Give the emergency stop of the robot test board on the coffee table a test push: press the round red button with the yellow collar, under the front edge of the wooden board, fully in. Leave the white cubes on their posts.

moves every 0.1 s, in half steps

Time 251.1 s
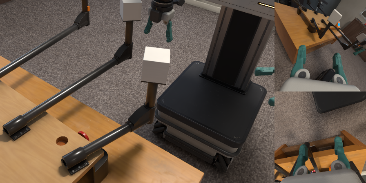C541 R526613452500600500583500445072e533484462 L583599373406534494484473595072e692545409

L500498503
R508506488496500505500
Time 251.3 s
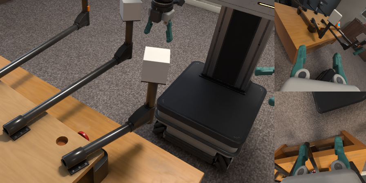C541 R526613451500600500583500445072e533484462 L583599373406534494484473595072e692545409

R519518469489502509500
R518534446481502515500
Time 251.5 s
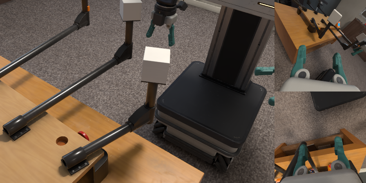C541 R528615449497600497583501444072e536485458 L583599373406534494484473595072e692545410

R502548422476502521500 L500498500
R481552409470502525500
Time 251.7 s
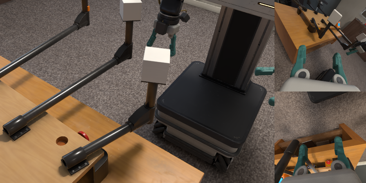C541 R528621438488598487582503443072e540491449 L583599373406534494484473595072e692545409

R461552408469502526500
R446546413469502523500
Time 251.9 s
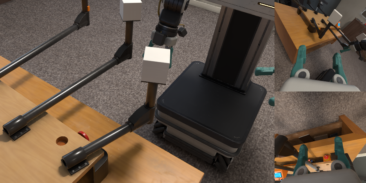C541 R525626431481596479582503442072e543498442 L583599373406534494484473595072e692544409

R438542416469500523500
R432540417469500523500
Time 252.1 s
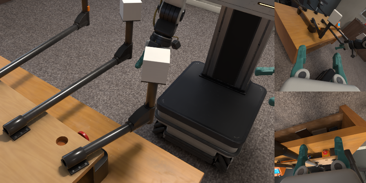C541 R517631420472590467581504442072e542505437 L583599373406534494484473595072e692544409

R428538418469500523500
R424534420469500520500
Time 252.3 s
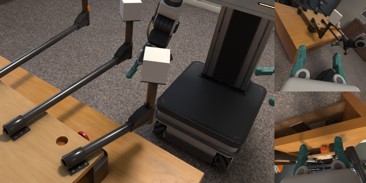C541 R510636411465584458581504441072e541513434 L583599373406534494484473595072e692544410

R423530422470500519500
R423528424474498514500
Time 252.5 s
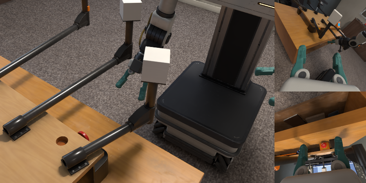C541 R502639403461577450581503441072e538520432 L583599373406534494484473595072e692544410

R424528423481498510500
R433522434488498505500
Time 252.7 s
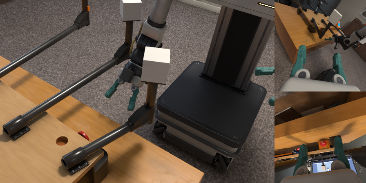C541 R494642395459573445581502441072e535527432 L583599373406534494484473595072e692544410

R448514450
R467508468497498500500
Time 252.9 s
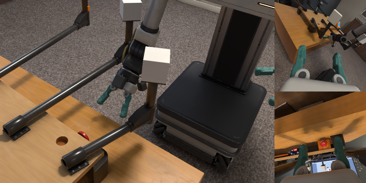C541 R490644390459572444581501442072e532531433 L583599373406534494484473595072e692544410

hold
R496498499
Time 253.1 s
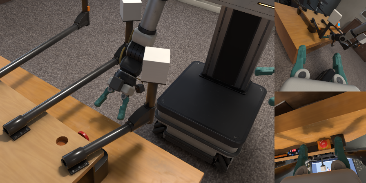C541 R489644389459572444582501442072e531533433 L583599373406534494484473595072e692545410

hold
hold
hold
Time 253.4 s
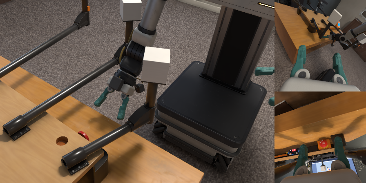C541 R489644389459572444582501442072e531533433 L583599373406534494484473595072e692545410

R497500497500500500460
R486508482499500502460
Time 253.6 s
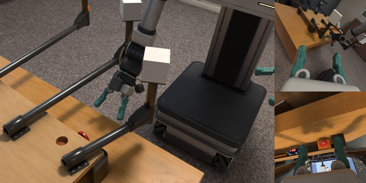C541 R488644389459572444582501442072e531533433 L583599373406534494484473595072e692545410

R475514465496500502460
R466518451495500503500
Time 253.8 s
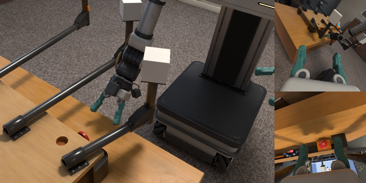C541 R485646384459571443582501442062e530536433 L583599373406534494484473595072e692545410

R461518447495500503460
R463514451495500503460
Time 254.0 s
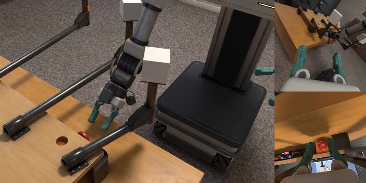C541 R481648379458569442582501442032e529542434 L583599373406534494484473595072e692544410

R467510455496500502468
R475504465
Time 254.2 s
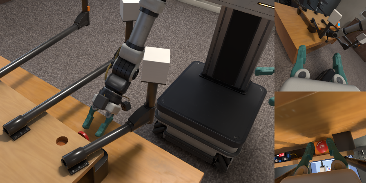C541 R478649375457569441582501442032e528547435 L583599373406534494484473595072e692544410

R481500476499500502500
R486496482
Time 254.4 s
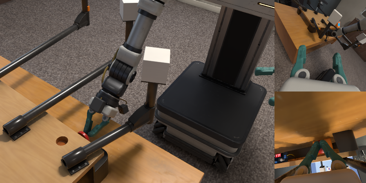C541 R476650372457568441582501442000e528549436 L583599373406534494484473595072e692544410

R488498487
R488496487
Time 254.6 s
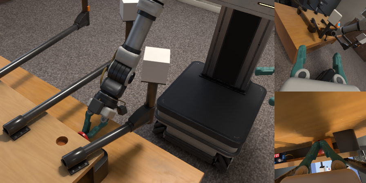C541 R475650370457568441582501442000e528551436 L583599373406534494484473595072e692545410

R488496487
R494498492
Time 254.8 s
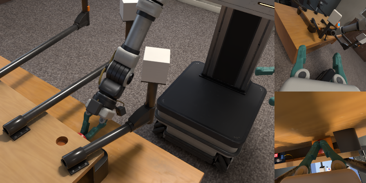C541 R474649370457568441582501442000e527552437 L583598373406534494484473595072e692545410

hold
hold
hold
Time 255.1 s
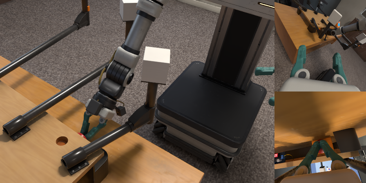C541 R474649370457568441582501442000e527552437 L583599373406534494485473595072e692545409

R511496515500500500500
R529494536501500498540
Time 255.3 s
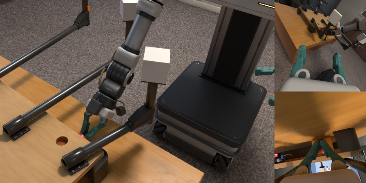C541 R475649370457568441582501442000e528551436 L582599373406534494484473595072e692545409

R552488562503500497540
R563480577504500498540
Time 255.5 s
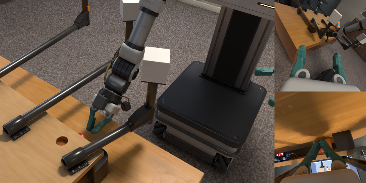C541 R480648376458569441582501442000e529544434 L582599373406534494484473595072e692545409

R569476582505500497540
R566476579505500497540e529438488
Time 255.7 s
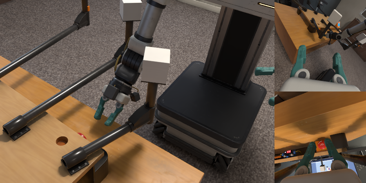C541 R487646384458570443582501442037e531537433 L583599373406534494485473595072e692545410

R560478568503500497535
R545482552503500497500
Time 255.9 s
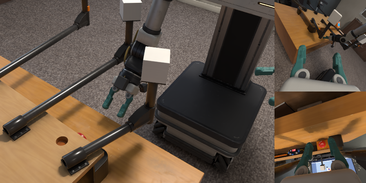C541 R493643392459572443582501442045e534531432 L583599373406534494485473595072e692545410

R526490531
hold
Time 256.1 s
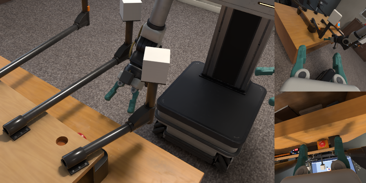C541 R496642395460572444582501442072e535529432 L583599373406534494485473595072e692545410

hold
hold
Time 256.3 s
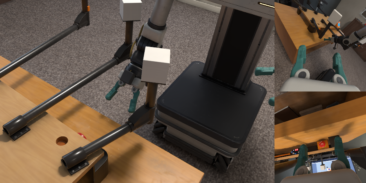C541 R497642395460573444582501442072e535529432 L583599373406534494484473595072e692545410

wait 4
R500496503
hold
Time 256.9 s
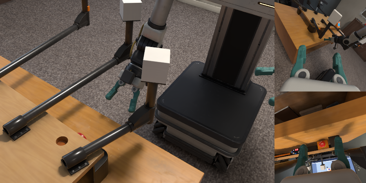C541 R497642396460573444582501442072e535528432 L583599373406534494484473595072e692544410

hold
hold
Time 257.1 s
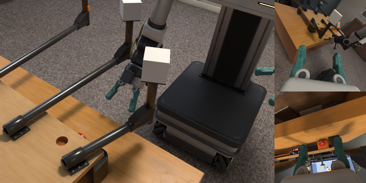C541 R497642396460573444582501442072e535528432 L583599373406534494484473595072e692544410

hold
hold
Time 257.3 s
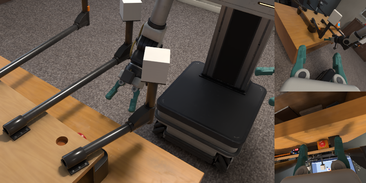C541 R497642396460573444582501442072e535528432 L583599373406534494484473595072e692544410

hold
hold
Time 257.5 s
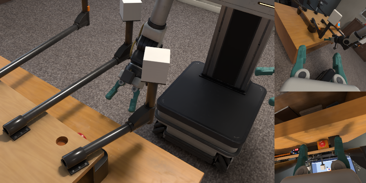C541 R497642396460573444582501442072e535528432 L583599373406534494484473595072e692544410

hold
hold
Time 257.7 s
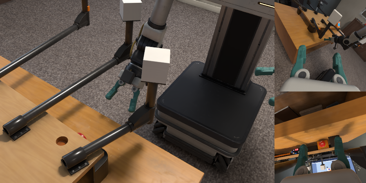C541 R497642396460573444582501442072e535528432 L583599373406534494484473595072e692544410

done
